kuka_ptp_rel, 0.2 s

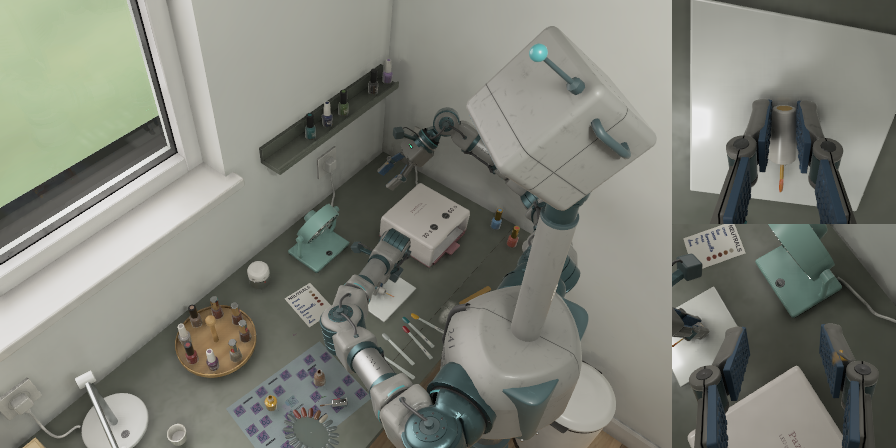R joints 42 65 -16 93 -79 80 -41, 535 -390 263, 40 59 -70, 82 -57 -1, 50. L joints 75 -19 -97 62 -117 81 88, 441 -217 23, 19 1 -98, 6 -100 0, 17. Torso joints 314. Base. Camera -66 640 1402, 40 -53 -75, -80 -60 0

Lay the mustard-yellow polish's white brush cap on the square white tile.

L: GRIP(0.1)
